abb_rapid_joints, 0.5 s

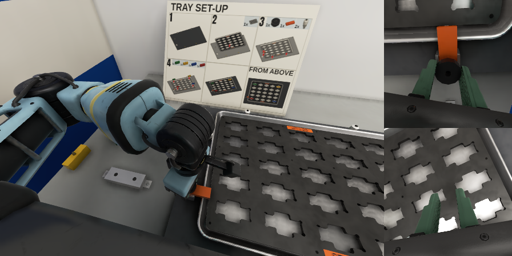R joints 25 73 25 125 -112 96 37, 437 -488 139, 48 -12 -87, -22 -98 1, 24. L joints 114 24 -86 129 -91 94 -1, 331 55 58, 0 -1 -100, -96 27 -1, 34. Torso joints 404. Base. Camera 192 17 432, 66 15 -73, 22 -98 0
T_ROB_R: MoveAbsJ [25.0,73.2,25.3,124.7,-111.6,96.0,36.7], vmax, fine, tool0;
T_ROB_R: g_MoveTo 24.5;
T_ROB_L: MoveAbsJ [113.5,24.1,-85.6,129.1,-90.8,94.0,-1.1], vmax, fine, tool0;
T_ROB_L: g_MoveTo 34.2;
Set_torso [404.2];
Set_base [0.0,0.0,0.0];

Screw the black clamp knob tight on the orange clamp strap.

T_ROB_R: MoveAbsJ [25.0,73.1,25.5,124.8,-111.6,96.1,36.6], vmax, fine, tool0;
T_ROB_L: MoveAbsJ [113.9,23.9,-85.6,129.5,-90.9,94.0,-60.4], vmax, fine, tool0;
T_ROB_L: g_MoveTo 29.5;
Set_base [-0.2,-0.2,0.0];
